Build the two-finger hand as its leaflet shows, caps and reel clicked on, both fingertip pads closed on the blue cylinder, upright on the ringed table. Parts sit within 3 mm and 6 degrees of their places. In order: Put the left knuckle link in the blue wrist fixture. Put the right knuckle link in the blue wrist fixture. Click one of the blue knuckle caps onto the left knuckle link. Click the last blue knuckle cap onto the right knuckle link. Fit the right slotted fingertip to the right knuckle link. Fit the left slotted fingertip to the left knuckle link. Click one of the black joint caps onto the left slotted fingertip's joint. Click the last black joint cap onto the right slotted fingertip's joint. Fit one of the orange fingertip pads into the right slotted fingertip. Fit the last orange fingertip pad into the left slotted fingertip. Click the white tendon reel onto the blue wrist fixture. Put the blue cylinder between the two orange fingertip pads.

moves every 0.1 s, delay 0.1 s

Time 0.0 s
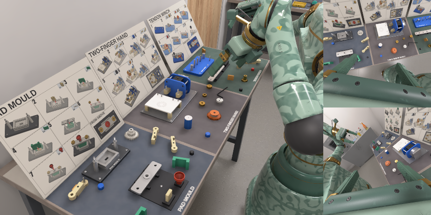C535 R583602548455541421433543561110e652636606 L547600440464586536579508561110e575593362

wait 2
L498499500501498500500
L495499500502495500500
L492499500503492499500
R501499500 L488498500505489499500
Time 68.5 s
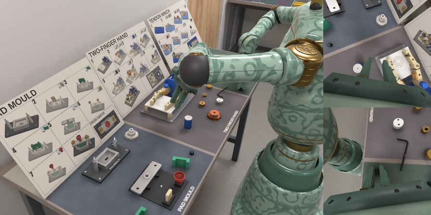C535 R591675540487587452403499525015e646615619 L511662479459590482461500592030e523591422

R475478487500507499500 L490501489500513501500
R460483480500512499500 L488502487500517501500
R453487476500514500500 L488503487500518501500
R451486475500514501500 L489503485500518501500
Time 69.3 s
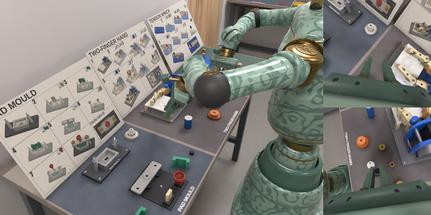C535 R552662520471587460419501559015e612616604 L503664466454589506513500599030e533593397

R451485476501514501500 L500501480500518500500
R451486476501514501500 L502501479500518501500
R451486476500514501500 L506501479500518501500
R452486477500514501500 L508500478500518500500
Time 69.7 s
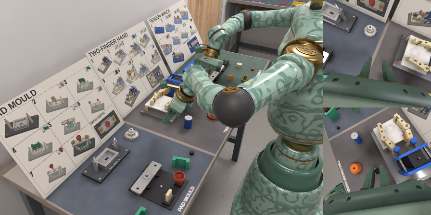C535 R533656511465587466431501573015e596613588 L504665458456588517537501593030e545595383

R453486478500514501500 L511499478500518500500
R455488479500513501500 L514498477501518501500
R465498484500510502500 L517498477501518501500
R478508490501507502500 L520498478500518500500
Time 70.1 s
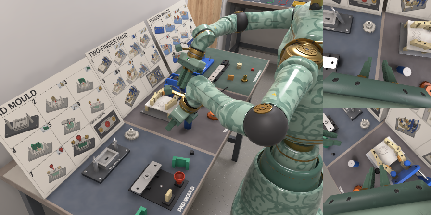C535 R514653501458587473446500584015e586610571 L511664447462588530563500578030e562598370

R489515496 L523497480500518500500
R496517500500501501500 L525496480501518500500e542506484
R500512501 L525497482501517500500e541506487
R501506501 L524499484500516501500e535502491
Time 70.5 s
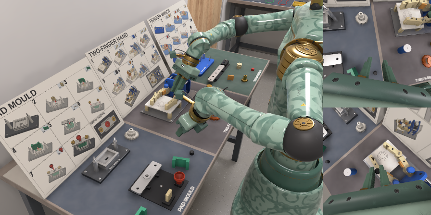C535 R512658500457587474448500585015e585613567 L520663440470587539579500561030e580601363

L518507488500512500500e522499495
L511516493500507499500e509501498
L505519497
R500500500 L502516499
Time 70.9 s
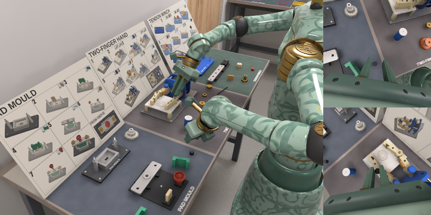C535 R512659501457587474448500585015e586613567 L526669436475587542586500551030e586601362

L501510499
L501505500
L500502500
hold
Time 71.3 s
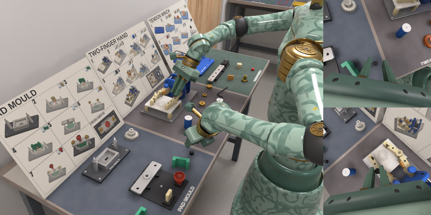C535 R512659500457587474448500585015e586613567 L526671436475587542586500551030e585601362

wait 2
R500501501
R499504502
R499506502
R500506501
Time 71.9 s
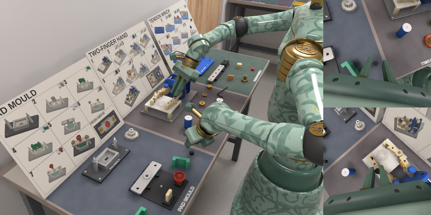C535 R511661501457587474448500585015e586614567 L526671436475587542586500551030e585601362

R501506500
R501506500
R500506500
R500508500
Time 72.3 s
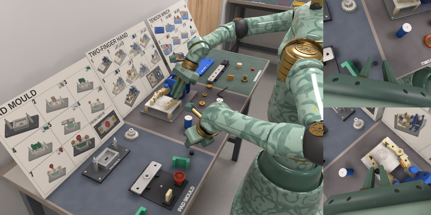C535 R511663501457586474448500585015e586615567 L526671436475587542586500551030e585601362

hold
R501507500
hold
hold
R501505500 L500508500
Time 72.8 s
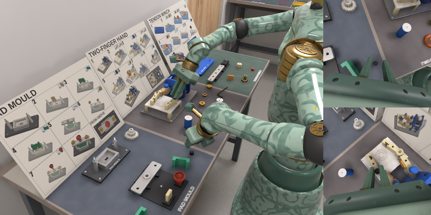C535 R511663501456586474448499585015e586616567 L526671436475587542586500551030e585601362

R501504500500500499514 L500516500
R501503500500500499510 L499517499501499501500
L500514499
L501509500
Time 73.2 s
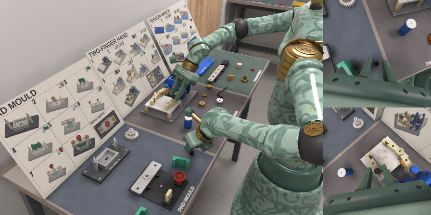C535 R511664501457586474448500585029e586616567 L526678436474587543586500552030e582601362

R501497500 L501505500e493494502
R500485502 L500502500e495495501
R501473507500501500515 L500501500500499500470
R507474521
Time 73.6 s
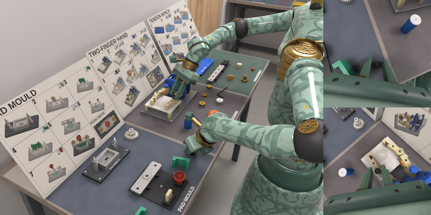C535 R512658502456586474448500586025e586612569 L526680436474587543585500552028e581600363

R513482537500502500500 L501499500500500500500
R516490547
R517496551500502499500
R517499552500502499500
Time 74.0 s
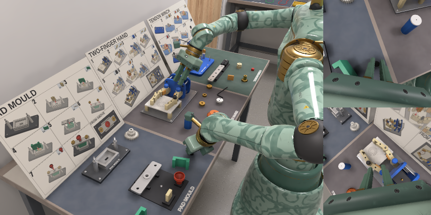C535 R518653521456586475451500587040e593610586 L526680436474587543585500552015e581600363

R516499550500502500500
R514500540500502500500
R510500529
R505501515
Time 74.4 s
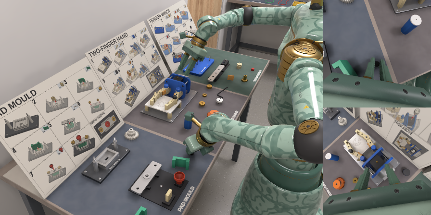C535 R523652537455586476453500588044e604610599 L526680436474587543585500552015e581600363

hold
R501500500
hold
R501498501 L500498501
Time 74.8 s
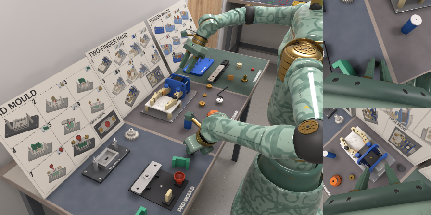C535 R524652540455586476453500588044e604610599 L526680436474587543585500552015e581600363

R503493509500501500500 L499487504
R507489520 L496477510
R512493535500501500500 L490477525500498500500
R515499546500502500500 L484482539500496500500
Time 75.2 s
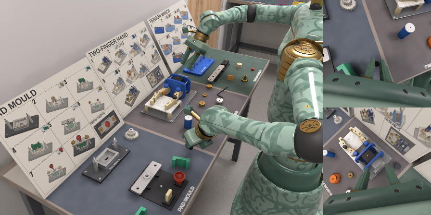C535 R527649549455586477455500589044e610608605 L524672442473587542585500553015e577599364

R515503549500502499500 L480486545500495500500
R516503549500502499500 L481486546500495500500
R517502549500502500500 L481485546500495500500
R517502550500502500500 L481485546500495501500
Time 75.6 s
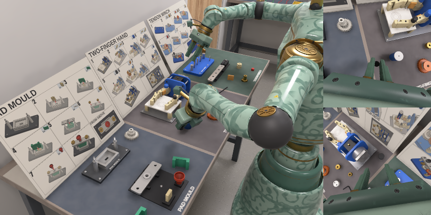C535 R534650570454586478457500590044e624608614 L515666461471587540580500560015e554597375

R516503550500503500500 L481486546500496501500e455485539
R516503549 L481486546500496500500e460486541
R517502549501502500500 L481485545500495500500e465488544
R517502550501503499500 L482486546500495500500e469489546
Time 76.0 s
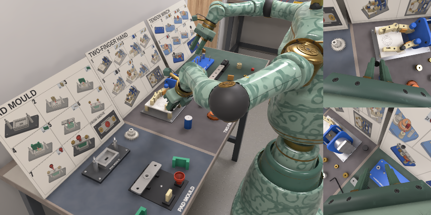C535 R541652592453586480460499592044e637607619 L506661482468587537576500565015e535592394

R517503550 L481485546501496501500e475489545
R516502549500502500500 L481486545501496501500
R517502550500503500500 L482486544500496500500
R517503550 L483489541500496500500
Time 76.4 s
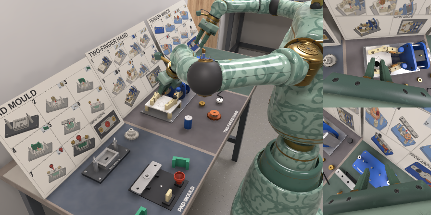C535 R549653618453586482464500593044e646606621 L496654504466587535571500570015e526587414

R516502549500502500500 L487499531501497501500
R516503549500503500500 L491509520501498501500
R516506546501503500500 L496514509
R514511541501502500500 L499515502500499500500
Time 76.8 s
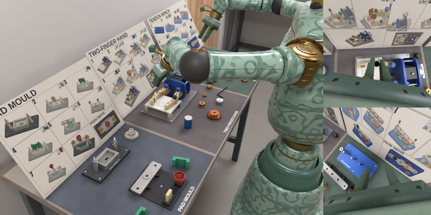C535 R555655636452586484467500594044e650605621 L493657512464587534569500572015e523589425

R510519527 L500511499
R505525512 L501506499
R502524504
R500518501
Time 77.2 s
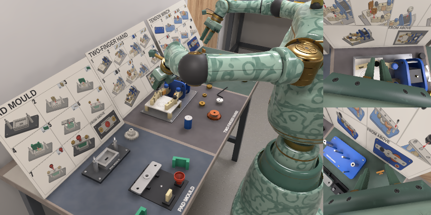C535 R558665644452586484468500595044e648609621 L493661512464587534569500573015e522591426

R500511499
R501505499
R501501500
hold
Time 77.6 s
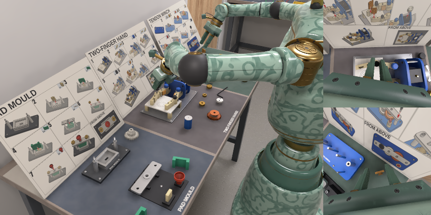C535 R558668644452586484468499595044e648611620 L493661512464587534569500573015e523591426

hold
hold
L500501500
L499504500
L499506500
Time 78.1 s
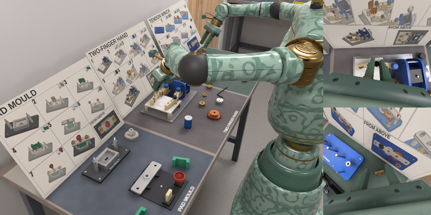C535 R558668644452586484468499595044e648611620 L492661512464587534569500573015e522592426

L500506500
L500506500
L500506499
L500506499
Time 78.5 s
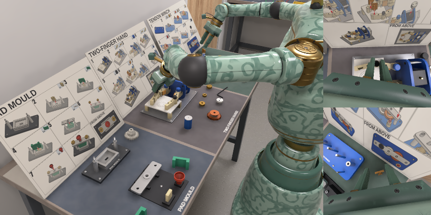C535 R558668644452586484468499595044e648611620 L492664512464587534569500573015e522593426

L501506500
L501508499500500500500
L501508499
L500508499
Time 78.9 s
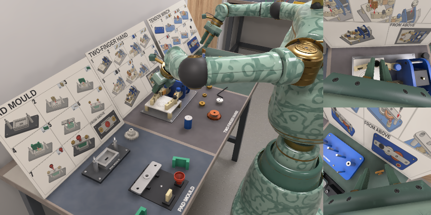C535 R558668644452586484468499595044e648610620 L492665512463586535569500573015e522594426

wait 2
L500502500
L500503500500500499515
L500504500500500499510
hold
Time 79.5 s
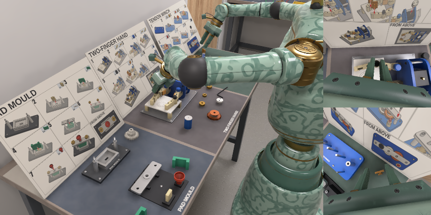C535 R558668644452586484468499595044e648611620 L492666512464587535569499573028e522594426

hold
L501497500
L502486500
L504474502500501501519
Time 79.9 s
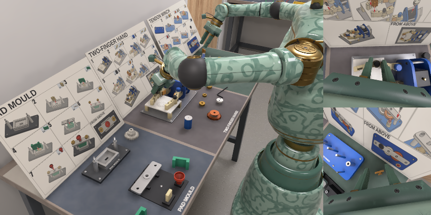C535 R558668644452586484468499595044e648611620 L492665512465587534569499573025e522593426

L513474507500505501500
L524481513500508500500
L536489521500512499500
L543496525500515499500
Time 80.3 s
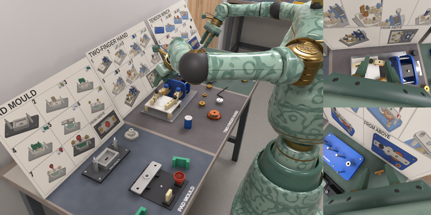C535 R558668644452586484468499595044e648611620 L500655517467587538575500566044e522589428

L547498526500516500500e498496519
L548498526500516500500e499495524
L548499526500516500500e499497524
L547499526500516499500
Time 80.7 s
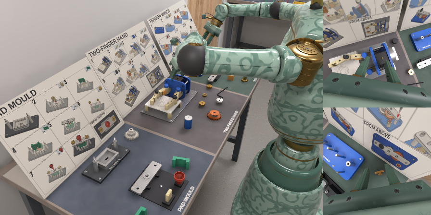C535 R558668644452586484468499595044e648610620 L520654529477587544589500546044e522587438

L547499526500516499500
L547498526500516499500
L547498525500516500500
L548498525500516500500
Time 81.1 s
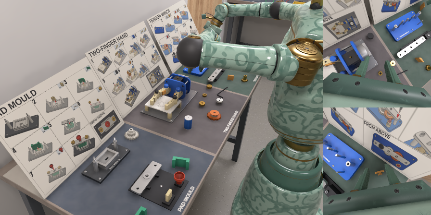C535 R558668644452586484468499595044e648611620 L543654542490587548598499521044e523588451

L548499525500516499500e508499534
L547499525501516499500e510499534
L547498525501516500500
L546499524500516500500
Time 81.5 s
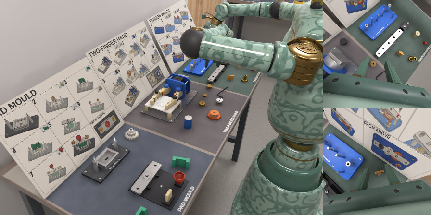C535 R558668644452586484468499595044e648610620 L561653552501587549600499499044e527587467

L542500521500517499500
L536503518500516499500
R500499499 L530512515501511500500
L525522513501506500500
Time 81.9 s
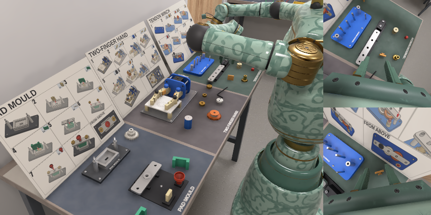C535 R558668644452586484468499595044e648610620 L579655561513587547597498476044e533590479

L517528509
L508529503
L502524500
L500517499
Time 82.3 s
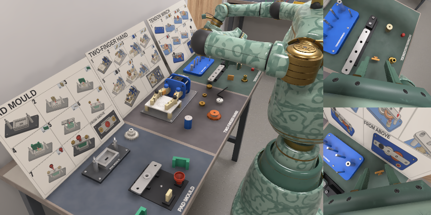C535 R558668644452586484468499595044e648610620 L585668564515587547596498472044e536599484

L500511499
L500506500
L500502500
hold
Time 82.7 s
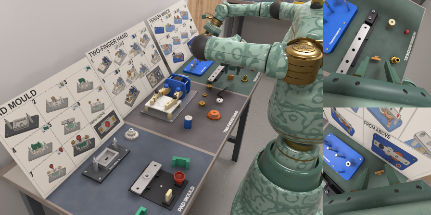C535 R558668644452586484468499595044e648610620 L585671565515587547596498473044e536601484

hold
L500508500
L499516500
L499517500501501500500
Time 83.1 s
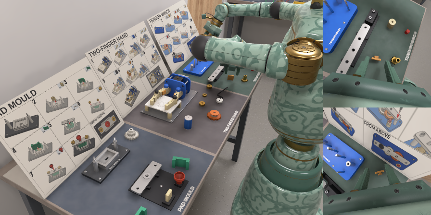C535 R558668644452586484468499595044e648610620 L584675565515587547596498473044e537604484

L500514501
L500510500
L500506500
hold
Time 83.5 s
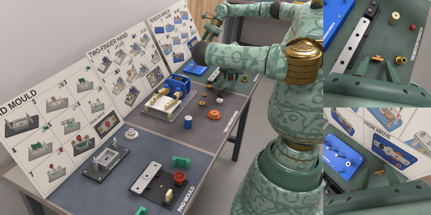C535 R558668644452586484468499595044e648610620 L584680565515587548596499472044e537607484

hold
L500499499500500501460
L500500499500500501460
L501500500500500500462
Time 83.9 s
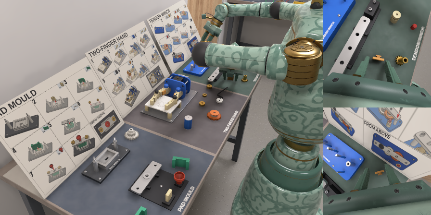C535 R558668644452586484468499595044e648610620 L584680565514587548596500472029e537607484

hold
hold
hold
L500485499
L498470498e494477498
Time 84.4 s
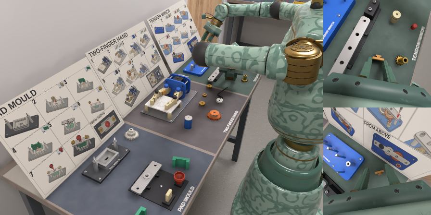C535 R558668644452586484468499595044e648610620 L584678565515587548596499472029e537606484

L491461493e490469491
L485458488500499500500e487469483
L480466485500495500500
L478477485499490500500
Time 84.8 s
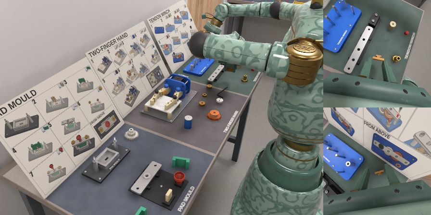C535 R558668644452586484468499595044e648610620 L580662561514586549596500473029e532593477

L477486485499485500500
L477491485500483500500
L472493481500482500500
L466493476500482500500
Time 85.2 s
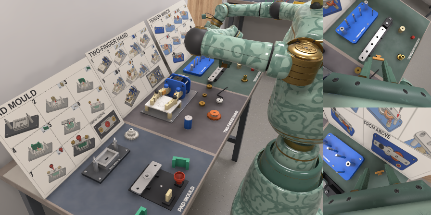C535 R558668644452586484468499595044e648610620 L569657555503586550600499495029e528590469

L463494474500482500500
L463495473499482500500e491491470
L462494473499481501500
L462494473499481501500
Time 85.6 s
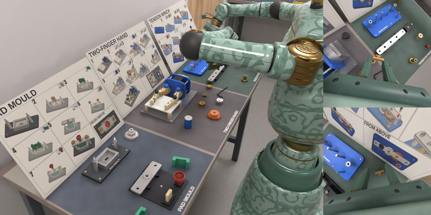C535 R558668644452586484468499595044e648611620 L551654541487587548596499527029e524587455

L462495472500482500500
L462495472500482500500
L462494472499482500500
L463494473499482501500e500493476
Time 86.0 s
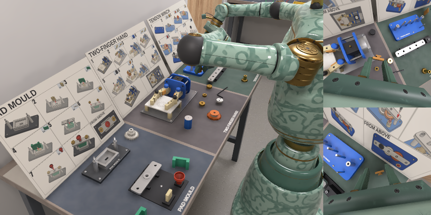C535 R557668644452586484468499595044e648611620 L534651529475587543585499552029e522586441

L463494473500482501500e501492476
L463494472500482500500
L463494471499481500500
L464493472499481500500
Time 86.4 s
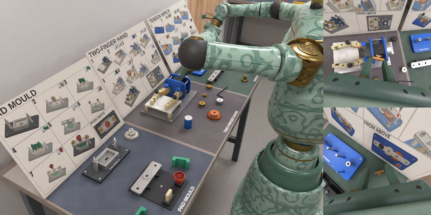C535 R558668644452586484468499595044e648611620 L520649518465587535570499571029e523583430

L464494472500482501500
L464494472500482501500
L470496477499482500500
L477500481499483500500
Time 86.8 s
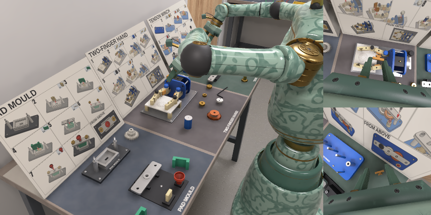C535 R557668644452586484468499595044e648611620 L503647505457587523545499589029e524583423

L479509483500487501500
L479517484500492501500
L485524488500496500500e500509496
L493528494
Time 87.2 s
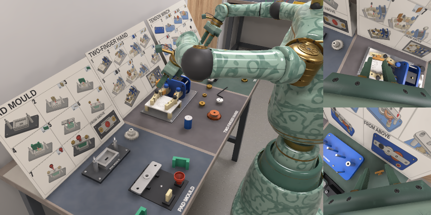C535 R558668644452586484468499595044e648610620 L495653499454587516532500595029e524586421

L498525499
L501518500
L501511500
L501505499
